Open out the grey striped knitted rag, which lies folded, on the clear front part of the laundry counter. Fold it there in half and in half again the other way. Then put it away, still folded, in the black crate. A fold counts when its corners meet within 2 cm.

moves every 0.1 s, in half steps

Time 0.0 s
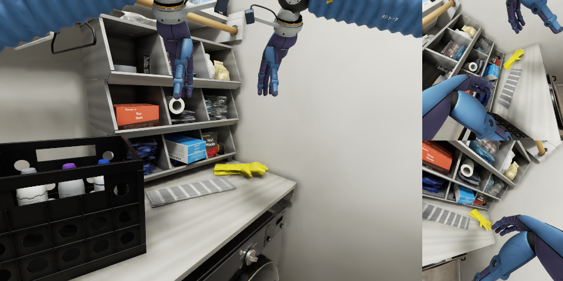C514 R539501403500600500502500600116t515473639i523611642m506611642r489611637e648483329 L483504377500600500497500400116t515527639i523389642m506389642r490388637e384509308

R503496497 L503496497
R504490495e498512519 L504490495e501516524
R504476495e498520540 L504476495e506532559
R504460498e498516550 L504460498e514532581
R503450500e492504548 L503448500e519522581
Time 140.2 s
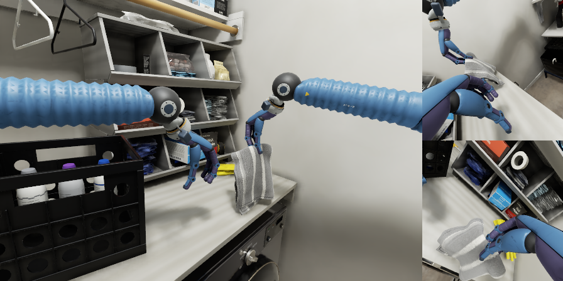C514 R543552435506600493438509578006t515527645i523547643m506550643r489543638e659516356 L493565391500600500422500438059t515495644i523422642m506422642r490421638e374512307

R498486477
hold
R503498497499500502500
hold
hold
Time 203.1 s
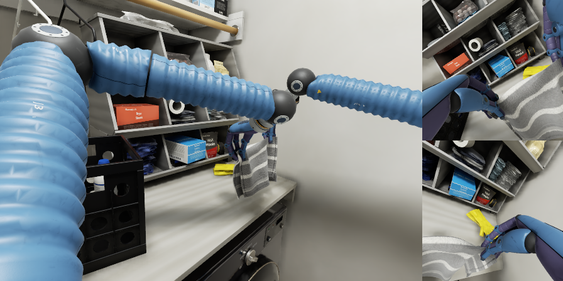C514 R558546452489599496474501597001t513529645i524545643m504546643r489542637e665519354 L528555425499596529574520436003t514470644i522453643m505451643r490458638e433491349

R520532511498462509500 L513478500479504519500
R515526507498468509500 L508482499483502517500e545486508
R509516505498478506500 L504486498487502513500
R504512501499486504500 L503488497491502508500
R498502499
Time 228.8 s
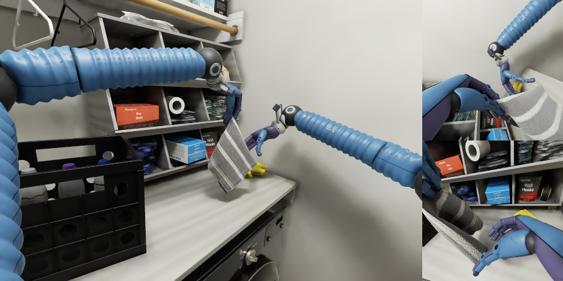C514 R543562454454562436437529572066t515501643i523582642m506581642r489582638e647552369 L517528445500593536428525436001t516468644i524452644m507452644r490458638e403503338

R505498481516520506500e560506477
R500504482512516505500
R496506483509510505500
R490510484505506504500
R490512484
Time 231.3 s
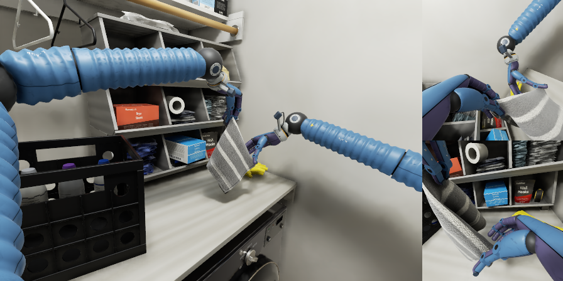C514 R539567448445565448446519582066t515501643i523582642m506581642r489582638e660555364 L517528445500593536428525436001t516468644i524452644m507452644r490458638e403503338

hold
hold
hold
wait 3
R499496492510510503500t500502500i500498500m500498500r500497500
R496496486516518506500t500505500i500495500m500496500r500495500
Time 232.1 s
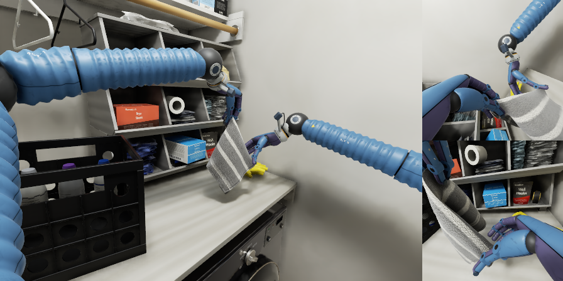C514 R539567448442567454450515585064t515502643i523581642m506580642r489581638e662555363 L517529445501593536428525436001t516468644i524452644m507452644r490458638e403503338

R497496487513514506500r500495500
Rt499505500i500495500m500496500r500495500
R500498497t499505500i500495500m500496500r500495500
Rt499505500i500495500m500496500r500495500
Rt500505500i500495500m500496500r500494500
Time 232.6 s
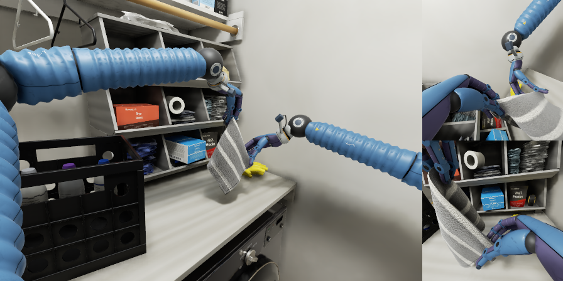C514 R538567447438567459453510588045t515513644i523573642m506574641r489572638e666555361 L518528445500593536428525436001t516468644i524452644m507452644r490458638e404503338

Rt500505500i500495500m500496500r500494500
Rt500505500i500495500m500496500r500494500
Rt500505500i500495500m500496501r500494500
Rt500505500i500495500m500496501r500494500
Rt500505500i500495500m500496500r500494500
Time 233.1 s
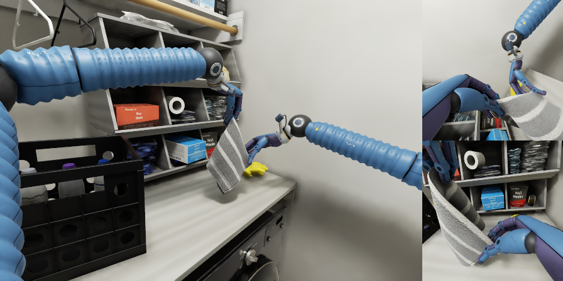C514 R538567447438567459453510588030t515521644i523565642m506567642r489562638e666555361 L518528445500593536428525436001t516468644i524452644m507452644r490458638e403503338

Rt500505500i500495500m500495500r500494500
Rt500505500i500495500m500495500r500494500
Rt500505500i500495500m500495500r500494500
Rt500505500i500495500m500495500r500494500
Ri500495500m500495500r500494500
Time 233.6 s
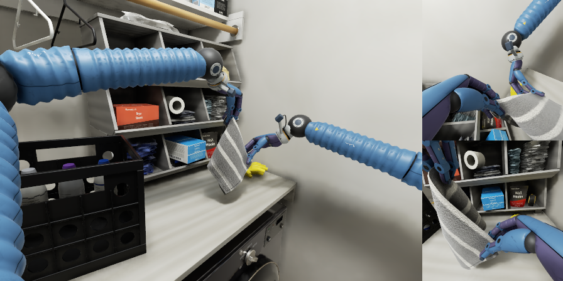C514 R538567447438567459453511588015t515529644i523557642m506560642r489553638e666555361 L518528445500593536428525436001t516468644i524452644m507452644r490458638e403503338

Rt500504499i500495500m500495500r500494500
Ri500495500m500495500r500494500
Rt500504500i500495500m500495500r500494499
Rt500505500i499494500m500495500r500494499
Ri499493499m500494499
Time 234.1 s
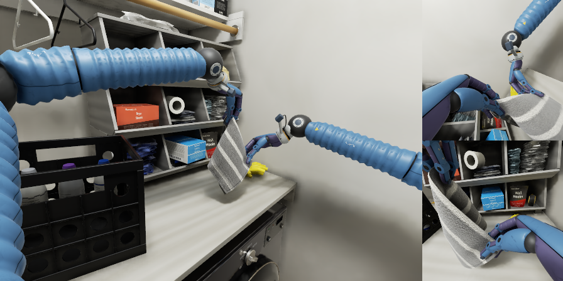C514 R538567447438567459453510588007t515531644i524552643m506553643r489545637e666555361 L518528445500593536428525436001t516468644i524452644m507452644r490458638e403503338

Rt499500500i499492499m500494500r500497500
Ri500497499m500494500
Rt500501500m500494499
Rt500501500m500493499
Ri499497499m500495499
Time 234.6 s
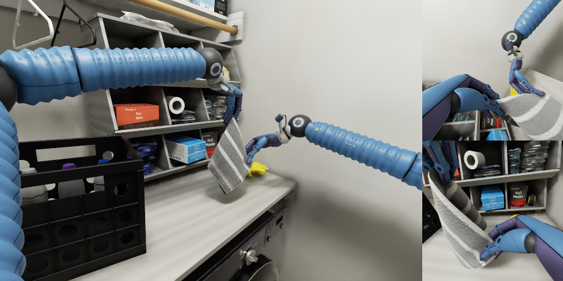C514 R538567447438567459453510588007t515527644i524550643m506547644r489542638e666555361 L518528445500593536428525436001t516468644i524452644m507452644r490458638e403503338

Rt501517499i497489495m500494496
Rt502533496i496482491m499491493
Rt503544492i495479488m499488492
Rt503543492
Rm499486493
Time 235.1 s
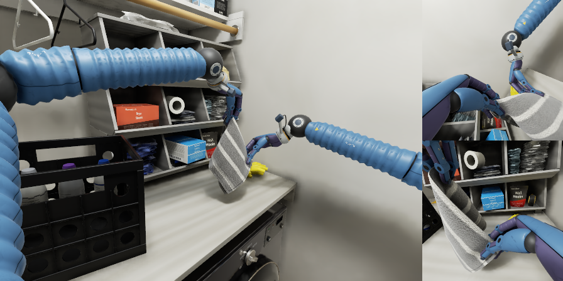C514 R538567447438567459453510588003t514530644i521547642m506548643r489542638e666555361 L518528445500593536428525436001t516468644i524452644m507452644r490458638e403503338

Rt504542492i496479489
hold
hold
hold
hold
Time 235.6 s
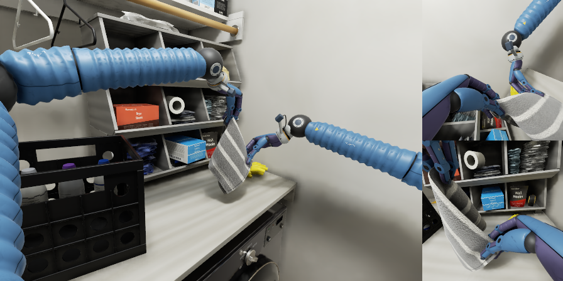C514 R538567447438567459453510588003t514530644i522547642m505548643r489542638e666555361 L518528445500593536428525436001t516468644i524452644m507452644r490458638e403503338

hold
hold
hold
hold
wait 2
R506492499501498496500 L504500493501494498500
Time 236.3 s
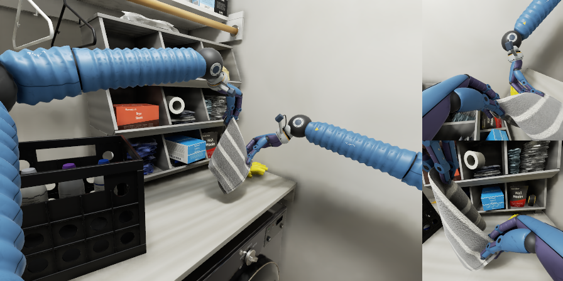C514 R538567447438567459453510588003t514530644i522547642m505548643r489542638e666555361 L518528445500593536428525436001t516468644i524452644m507452644r490458638e403503338

R512488502504498493500 L505502488501484498500e508484496
R517482504506496487500 L508506481503472497500e514472493
R523480503507494482500 L512510476501464496500e518470497
R526476506509492479500 L512514473502458494500e523472501
R528476507509492479500 L513514475502456494500e530470504
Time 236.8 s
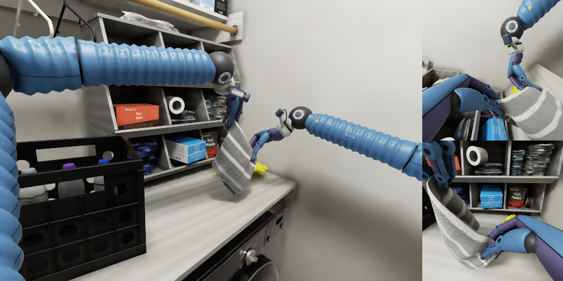C514 R543564449449577460451512586003t514530644i522547642m505548643r489542638e664548361 L519531441495593536448528420002t516468644i524452644m507451644r490458638e406496335

R526480509509492479500 L513516475502456494500
R526478509511494478500 L513514475502456494500
R525476507511494478500 L513514475501454496500
R523476503512492479500 L513516475501454496500e553472518
R523478503512492479500 L513518475501456496500e554474519
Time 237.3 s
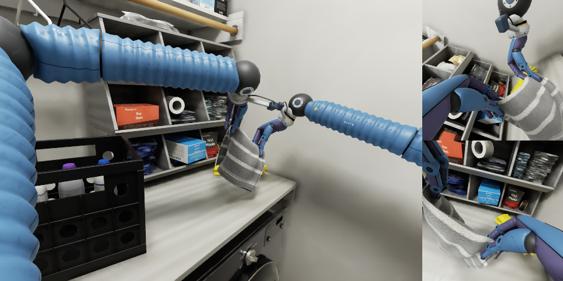C514 R550560452468588465448514584003t514530644i522547642m505548643r489543638e661539361 L521536435485593534486532406002t514468644i524453644m507451644r490458638e415489337

R524478502514494480500 L515520476503456497500e558478521
R522478502515494481500 L517520476503456497500e564480526
R523480501515494481500 L516524477503454497500e567484529
R520480501517494483500 L516524477503454497500e568486527
R520480501518494484500 L515526479503456497500e570492529
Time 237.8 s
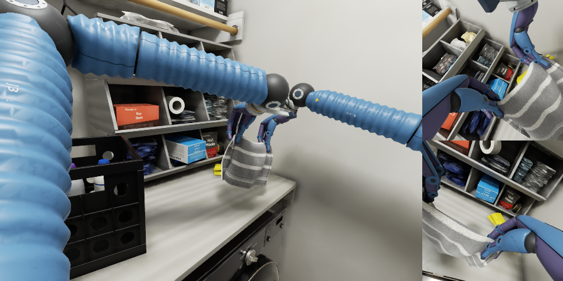C514 R557555454485596477445512583003t514531645i522547642m505549643r489543638e661531360 L525543429476593528526534409001t513468644i524453644m507450644r490458638e430483342

R521482499517494483500 L513526477503456497500e568496530
R520478498517494483500 L513524477501458498500e566500530
R514482499514496486500 L511520480501464498500e557504529
R511488499512496489500 L508516484500470497500e546506522
R507490498509496492500 L505510488500478497500e538500513
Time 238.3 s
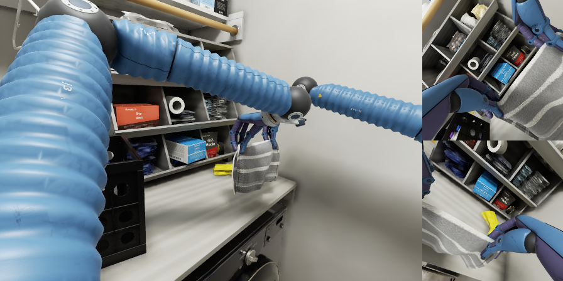C514 R563552455499599490443508582003t514531645i522547642m505549644r489543638e663526357 L528550424471593520556534424001t512468644i524454643m508450644r490458638e444482347

R503492497507498495500 L502506491500486500500e530494504
Le519496502
R501494498 Lt506458491
hold
hold
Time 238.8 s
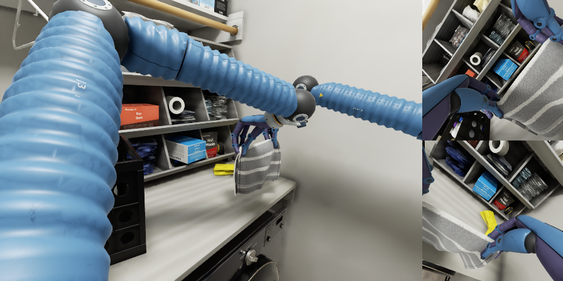C514 R564552455501600493442507581003t514531645i522547642m505549644r489543638e663525357 L529551424469593519561534428001t512468644i524454643m508450644r490458638e448480347

hold
hold
hold
hold
hold
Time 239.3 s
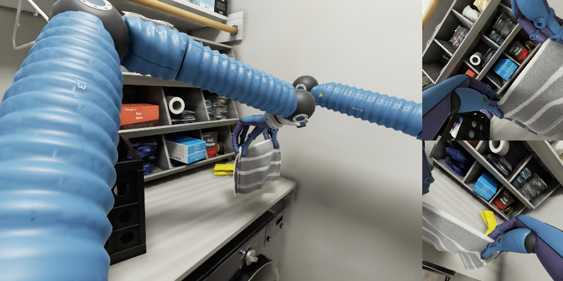C514 R564552455501600493442507581003t514531645i522547642m505549644r489543638e663525357 L529551424469593519561534428001t512468644i524454643m508450644r490458638e448480347

hold
hold
hold
hold
hold
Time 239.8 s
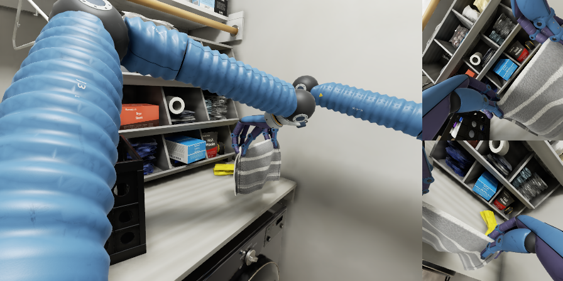C514 R564552455501600493442507581003t514531645i522547642m505549644r489543638e663525357 L529551424469593519561534428001t512468644i524454643m508450644r490458638e448480347

hold
hold
hold
hold
hold
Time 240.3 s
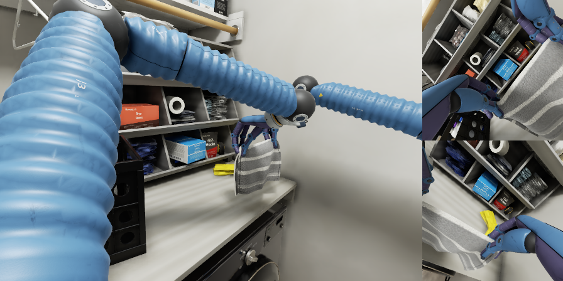C514 R564552455501600493442507581003t514531645i522547642m505549644r489543638e663525357 L529551424469593519561534428001t512468644i524454643m508450644r490458638e448480347

hold
hold
hold
hold
R498496499502500494500 L495498496499502502500
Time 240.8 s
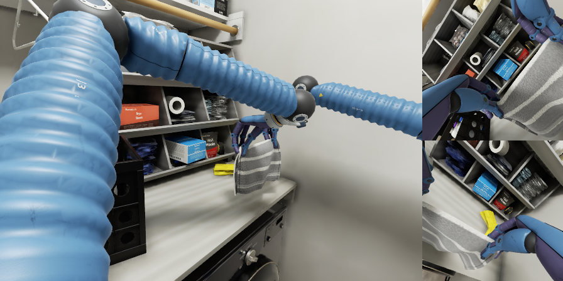C514 R564552455501600493442507581003t514531645i522547642m505549644r489543638e663525357 L529551424469593519561534428001t512468644i524454643m508450644r490458638e448480347

R498496499505500491500 L495498496498502506500
R498496499507500488500 L495496493497502510500
R500498500507502485500 L495496493497504510500
R500498500506502487500 L495496493495504509500
R500496500505500491500
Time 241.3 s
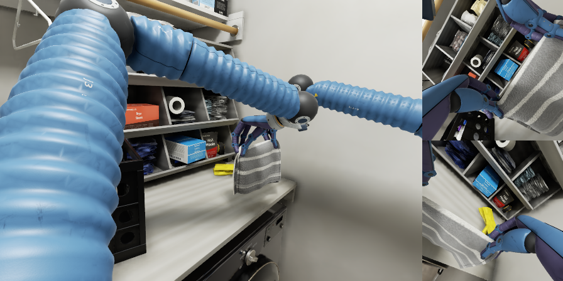C514 R564552455512599498443508582002t514531645i523548642m505549644r489543638e661522357 L528551423463591517557537426001t512468644i524454644m508450645r490458638e451479347

L494498495497502503500
hold
hold
hold
hold
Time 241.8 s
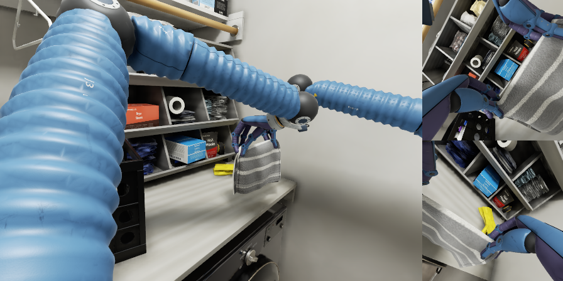C514 R564552455513599499443508581002t514531645i523548642m505549644r489543638e661521357 L528551423462591517556537426001t512468644i524454644m508450645r490458638e451479347

hold
R506514492 L500516487
R510532485 L502534481e510514513
R510546485498502499500e514520499 L500546482e507518516
R505550494497504500500e505520504 L495550488498500499500e502524520
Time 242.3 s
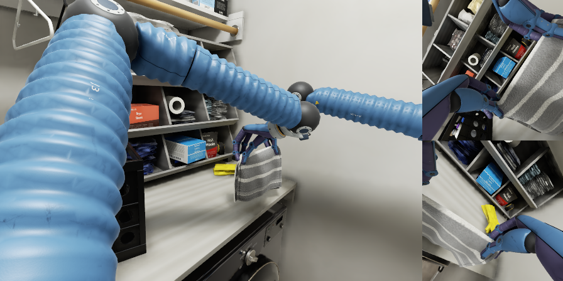C514 R565559453514599499443509582002t514531645i523548642m505549644r489543638e664523356 L529558421462591517556537426001t512468644i524454643m508450645r490458638e452481349

R488554511496506499500 L481554505497498497500e491534524
R476558527493508499500 L467558522494498495500e483542524
R465558539493510499500 L456560534494498495500e475544524
R462556544494510501500 L454560537494500495500e474546522
R462556544496508499500 L453556539495500496500e474546522
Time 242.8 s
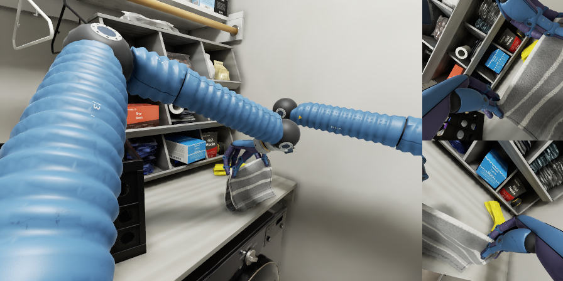C514 R557574461513599492449514585002t514531645i523547642m505549644r489543638e655529362 L522574428466593512559531426001t512468644i524454643m508450644r490458638e448489354

R462558544496508499500 L453558539495498496500e474548522
R460558545497508500500 L451556540498498496500e476544519
R459556547497506500500 L451558540497500497500e476546519
R463552545497504500500 L454552540497500497500e478546518
R464546543497504500500 L455548538e482542516
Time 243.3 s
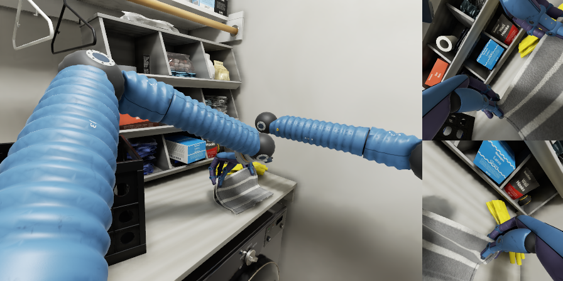C514 R547588471513598488452517586002t514531645i523547642m505549644r489543638e639536369 L512587439468594509561528426001t512468644i524454643m508450644r490458638e442499358

R467542540 L458542535e484536513
R470538537 L461538532e487534513
R470534537502502501500 L461536532e487534513
R471534536 L462534534e488534511
R476526532 L467530527e491530511
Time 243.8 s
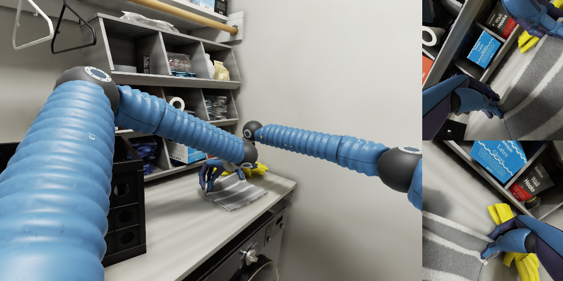C514 R538599481513598487453517587002t514531645i523547642m505549644r489543638e623543374 L502598449469595509562527426001t512468644i524454643m508450644r490458638e438506360

R485520524 L476520519e495524509
R494508513 L485508509e498516506
Le501512506
R508498499500502500500 L498500496
R508496499
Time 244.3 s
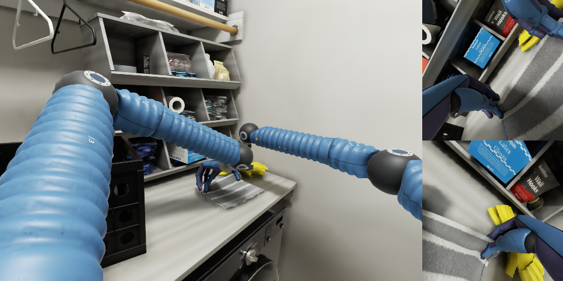C514 R535602484513598487454517587002t514531645i523547642m505549644r489543638e618545375 L499600452469595510562528426001t512468644i524454643m508450645r490458638e437508361

L498502496
Rt504536493i496483490m500489493r500501500 Lt505463493i494519489m498514492r500497500
R504496501t502514500i499499497m501503497r500510500 L497498497498500499500t503486500i498502496m498500496r499486501
R504494501t501489500i501517499m501514498r500523500 L497496497t502512501i499483499m499484497r500472502
R503492503t501479500i501520500m500519499r501527500 L497494497t502522500i499477499m499485497r500480500
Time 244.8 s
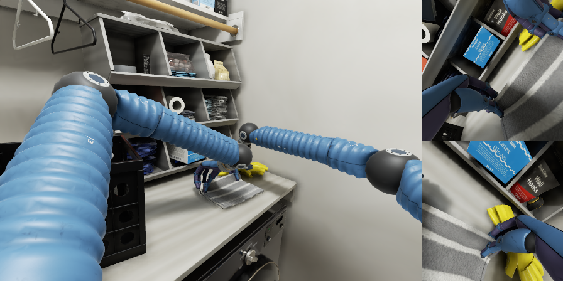C514 R535601485513598487454517587015t515529645i523558641m506558642r489560638e617545375 L498601452469595509562527426014t514471645i524443642m506441642r489438640e437509361

R503492503t500474498i501521499m500519499r501519499 L498494499t502527499i499478499m500482499r501490498
R501492498t500486498i500511500m500511500 L500492500t501521498i498487500m500490500r500493498
R501492498t500496499i500503500m500503500r500502499 L500492500t501514498i498497500
R501492498t499500500
R500492497t500499500 L500494500t500504499m500501500
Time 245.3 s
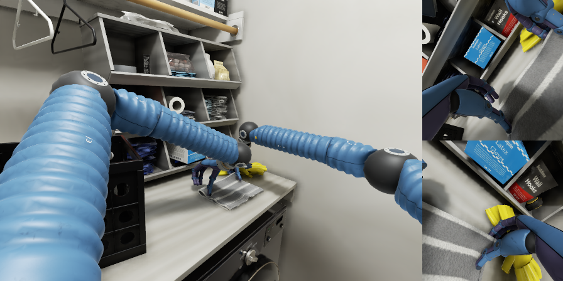C514 R534600485513598487454518587047t515511644i523572642m506572642r490573637e616545375 L498600453469595509562527426054t516496643i523428642m506427642r489427637e436508360

R498492499 L500492500t500501499
Lt500499499
Lt499498500
Rt500501500 Lt499497500
Lt499497500
Lt500497500
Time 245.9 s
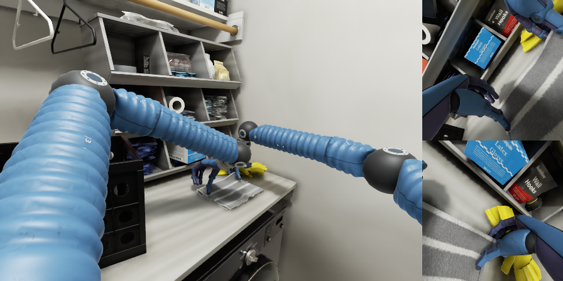C514 R534600486513598487454518587047t515511644i523572642m506572642r490573637e615545375 L498599453469595509562527426048t515491644i523428642m506428642r489427637e436508360

hold
hold
R503476497t500498500i500502500m500502500r500502500 L500476497t500502500i500498500m500498500r500498500
R503456497t500494499i500505500m500505500r500505500 L501456496t500506499i500495500m500494500r500494500
R504446495502504501500t500494499i500505500m500506500r500505500 L503444490500502500500i500495500e500480490
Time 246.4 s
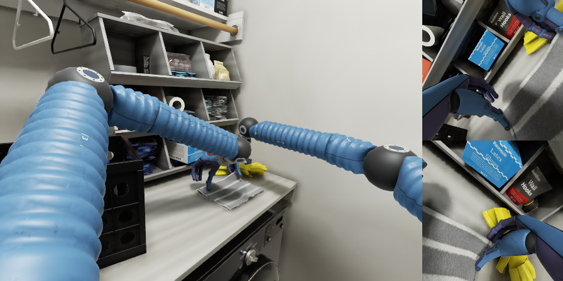C514 R534595486513598487454517587053t515508644i523576642m506575642r490576637e615543375 L497594453470595509562527426053t515492644i523424642m506424642r489423637e435507359

R505452494502508501500 L504446483501502498500e497476487
R509460495502516501500 L504446467501502496500
R512468495500526503500 L505448450499504494500t500502500
R515478494500536503500 L505448431499506492500
R518480494502544504500 L503446420498506490500e454476462
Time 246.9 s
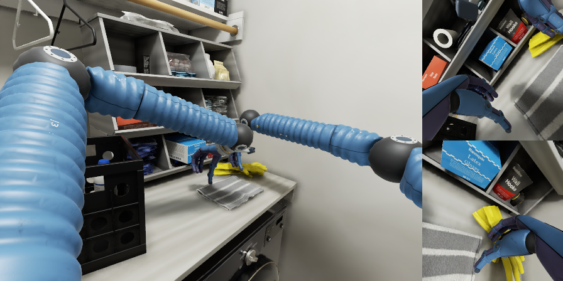C514 R536587485508599486475516595057t515506644i523577642m506578642r490578637e616537373 L498581441475596510560524424058t515495644i523423642m506422642r489422637e428499352

R520480491502548504500 L503446412499508489500e450474457
R522484489502548504500 L502448409498508490500e449480455
R523490488503550503500 L498454408496508489500e444488454
R523498485503554503500 L495460408496510489500e443492453
R522504482504556501500 L488466407496512489500e435498450
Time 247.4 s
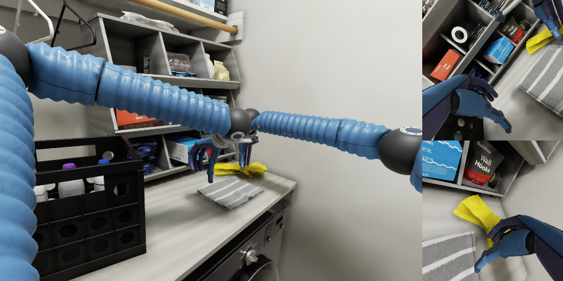C514 R541585482497599487521513597057t515506644i523577642m506578642r490578637e620531372 L498570417485598511555517418058t515495644i523423642m506422642r489422637e413493338

R521508478503556500500 L484472406495512491500e434504448
R520512475504556498500 L481478407495512491500e434512448
R520516475503556497500 L480480411496512492500e435516450
R518514478501550498500 L482484421496512492500e443516453
R517512483501540498500 L485486433497510495500
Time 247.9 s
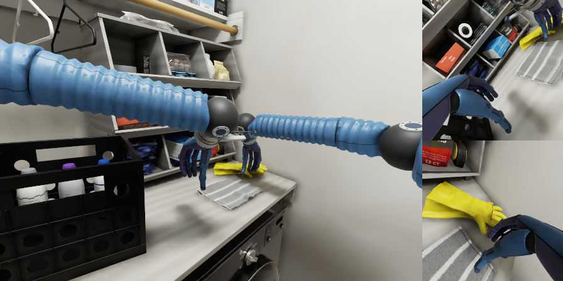C514 R545589477493599492564511576057t515506644i523577642m506578642r490578637e619528371 L492566395495599509547511412058t515495644i523423642m506422642r489422637e395495323

R514508486501528498500 L491490451497508497500
R510504490501520498500 L495492468497504497500
L500494484498502499500
R504498495
R503496497500500500500
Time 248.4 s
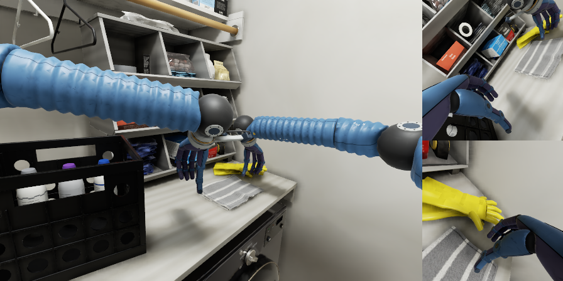C514 R546591476493600493572510568057t515506644i523577642m506578642r490578637e618528371 L491565390496600508544509411058t515495644i523423642m506422642r489422637e390496318

R503496497
hold
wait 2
R505496497
hold
hold
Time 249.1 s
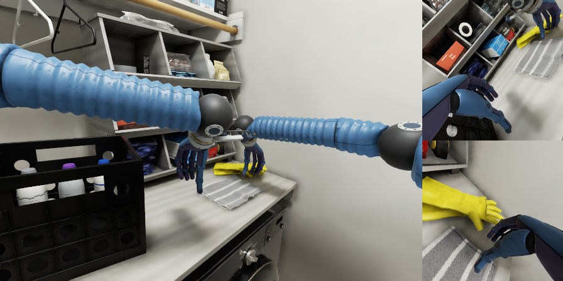C514 R547591476493600493572510568057t515506644i523577642m506578642r490578637e619528371 L491565390496600508544509411058t515495644i523423642m506422642r489422637e390496318

L504496495
hold
hold
R500518497
R500538497
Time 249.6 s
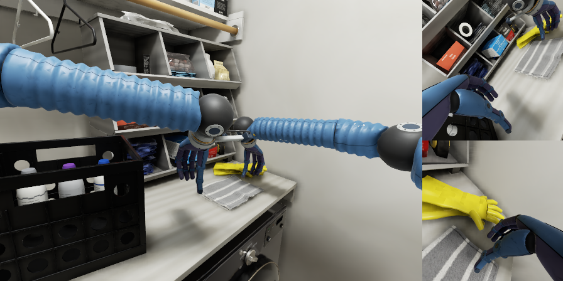C514 R546594476493600493572509568057t515506644i523577642m506578642r490578637e619528372 L491564389496600508544509411058t515495644i523423642m506422642r489422637e390496318

R500546497
R500538497
R500530497
R501524496 L503496497
R503512497
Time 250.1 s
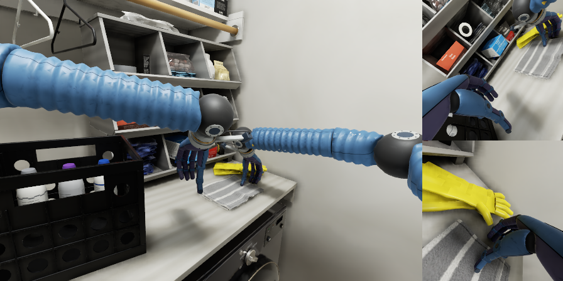C514 R546603476493600493572510568057t515506644i523577642m506578642r490578637e618534373 L491565389496600508544509411058t515495644i523423642m506422642r489422637e390496318

R503502497
Rt500498500
hold
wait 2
R499498494t500501500i500499500m500499500r500498500
R498498493499500502500t500504500i500495500m500495500r500495500
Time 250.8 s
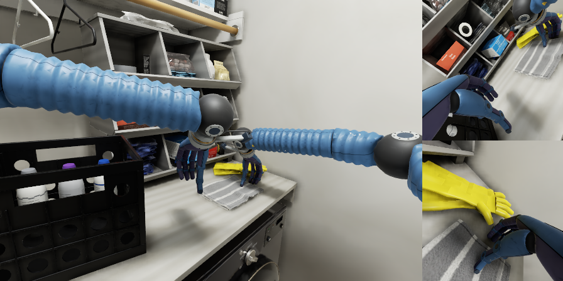C514 R546603476493600493572510568057t515505644i523577642m506578642r490577637e618534373 L491565389496600508544509411058t515495644i523423642m506422642r489422637e390496318

R498498493t500504500
R498498493499500502500t500505500i500495500m500495500r500495500
R498498493t500505500i500495500m500495500r500495500
R498498493499500502500t500505500i500495500m500495500r500495500
R498498493t500505500i500495500m500495500r500495500
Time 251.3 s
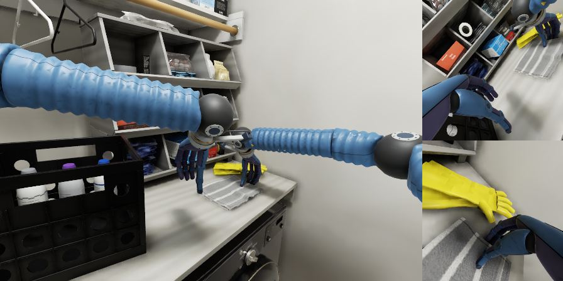C514 R544603475491599492572512568040t515513644i523568642m506569642r490569637e618534373 L491565389496600508544509411058t515495644i523423642m506422642r489422637e390496318

R499498494499500502500t500505500i500495500m500495500r500495500
R499498494499500502500t500505500i500495500m500495500r500495500
R499498494497500503500t500505500i500495500m500495500r500495500
R499498494497500503500t500505500i500495500m500495500r500495500
R499498494497500503500t500505500i500495500m500495500r500495500
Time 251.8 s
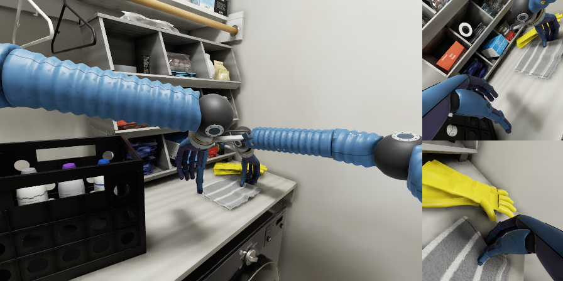C514 R543603474489599489572515568027t515519644i523560642m506562642r490561637e619535373 L491565389496600508544509411058t515495644i523423642m506422642r489422637e390496318

R498498493497500503500t500505500i500495500m500495500r500495500
R498498493496500505500t500505500i500495500m500495500r500495500
R499498494496500505500t500505500i500495500m500495500r500495500
R499498494496500505500t500505500i500494500m500494500r500495500
R499498494495500506500i500493499m500494499r500495500
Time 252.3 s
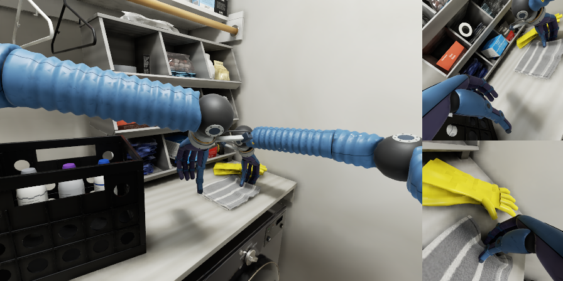C514 R542603473485598486571521567017t515524644i523555643m506556643r490553637e619535373 L491565390496600508544509411058t515495644i523423642m506422642r489422637e390496318

R499500494495500506500t500505500i500492499m500493499r500495500
R501500496496500505500t500501500i499492499m500493499r500495500
Rt500499500i499493499m500494499r500495500
Rt500499500i499492499m500494499r500495500
Ri500492498m500494499r500495500
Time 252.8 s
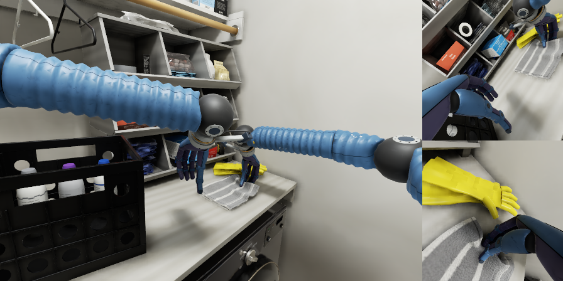C514 R542603472483597483571524566011t514523644i524549644m506548643r490546638e619536373 L491565389496600508544509411058t515495644i523423642m506422642r489422637e390496318

Ri499492499m500494500r500496500
Rt501500500m500494499
Rt501516500i497490495m500496497
Rt502532498i495484491m499493495
Rt504546494i493479487m499490493
